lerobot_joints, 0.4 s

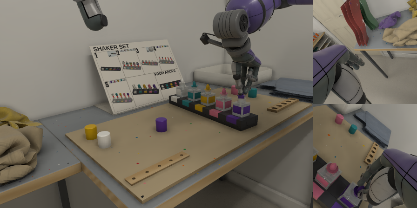R joints 129 58 -120 131 -94 109 4, 333 -296 125, 0 0 -100, -37 -93 0, 3, tips 14 37 124, 24 57 126, 6 52 124, -10 43 56. L joints 104 77 -46 127 73 -103 60, 430 329 331, 0 0 -100, -94 -34 0, 96, tips 15 12 123, 21 -106 124, 4 -106 125, -13 -107 122. Torso joints 437. Base. Camera 247 464 318, 43 -85 -30, -90 -44 -5
{"right_j1.pos": 129.3, "right_j2.pos": 58.3, "right_j3.pos": -119.6, "right_j4.pos": 131.2, "right_j5.pos": -93.5, "right_j6.pos": 108.8, "right_j7.pos": 4.0, "right_grip.pos": 3, "right_thumb_x.pos": 14.4, "right_thumb_y.pos": 37.0, "right_thumb_z.pos": 123.9, "right_index_x.pos": 23.6, "right_index_y.pos": 56.8, "right_index_z.pos": 126.3, "right_middle_x.pos": 5.9, "right_middle_y.pos": 52.2, "right_middle_z.pos": 124.1, "right_ring_x.pos": -10.0, "right_ring_y.pos": 42.9, "right_ring_z.pos": 55.8, "left_j1.pos": 104.1, "left_j2.pos": 77.1, "left_j3.pos": -45.8, "left_j4.pos": 126.6, "left_j5.pos": 72.9, "left_j6.pos": -102.5, "left_j7.pos": 59.9, "left_grip.pos": 100, "left_thumb_x.pos": 15.0, "left_thumb_y.pos": 12.0, "left_thumb_z.pos": 123.1, "left_index_x.pos": 21.1, "left_index_y.pos": -105.7, "left_index_z.pos": 124.2, "left_middle_x.pos": 4.0, "left_middle_y.pos": -106.2, "left_middle_z.pos": 125.3, "left_ring_x.pos": -12.5, "left_ring_y.pos": -106.9, "left_ring_z.pos": 121.5, "t1.pos": 437.0, "forward.pos": 0.0, "left.pos": 0.0, "turn_left.pos": 0.0}

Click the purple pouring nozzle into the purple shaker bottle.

{"right_j1.pos": 129.2, "right_j2.pos": 58.4, "right_j3.pos": -119.7, "right_j4.pos": 131.2, "right_j5.pos": -93.6, "right_j6.pos": 108.8, "right_j7.pos": 3.8, "right_grip.pos": 0, "right_thumb_x.pos": 17.9, "right_thumb_y.pos": 47.1, "right_thumb_z.pos": 120.8, "right_index_x.pos": 21.6, "right_index_y.pos": 46.4, "right_index_z.pos": 122.6, "right_middle_x.pos": 5.8, "right_middle_y.pos": 51.0, "right_middle_z.pos": 123.2, "right_ring_x.pos": -9.9, "right_ring_y.pos": 42.8, "right_ring_z.pos": 55.8, "left_j1.pos": 104.1, "left_j2.pos": 77.1, "left_j3.pos": -45.9, "left_j4.pos": 126.6, "left_j5.pos": 72.9, "left_j6.pos": -102.6, "left_j7.pos": 59.9, "left_grip.pos": 100, "left_thumb_x.pos": 15.0, "left_thumb_y.pos": 12.0, "left_thumb_z.pos": 123.1, "left_index_x.pos": 21.1, "left_index_y.pos": -105.7, "left_index_z.pos": 124.2, "left_middle_x.pos": 4.0, "left_middle_y.pos": -106.2, "left_middle_z.pos": 125.3, "left_ring_x.pos": -12.5, "left_ring_y.pos": -106.9, "left_ring_z.pos": 121.5, "t1.pos": 437.0, "forward.pos": 0.0, "left.pos": 0.3, "turn_left.pos": 0.0}
